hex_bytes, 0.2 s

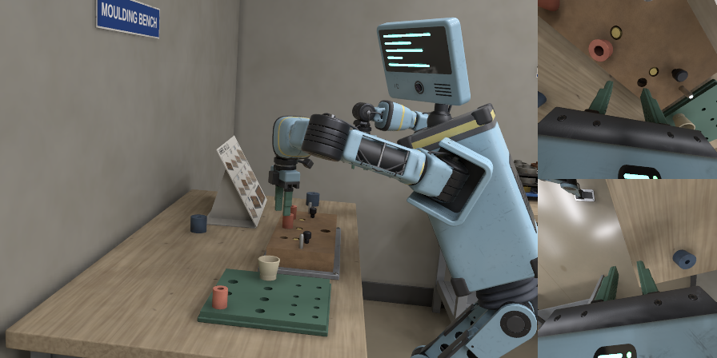R 367 348 2126, 1 100 0, -98 1 20, 33. L 63 402 1597, 0 100 0, 37 1 -93, 49. Base. Camera 519, 1 19 98, 100 -6 0

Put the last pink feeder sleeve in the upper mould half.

800800800800800800B226759E47FC8008008008D7800800800
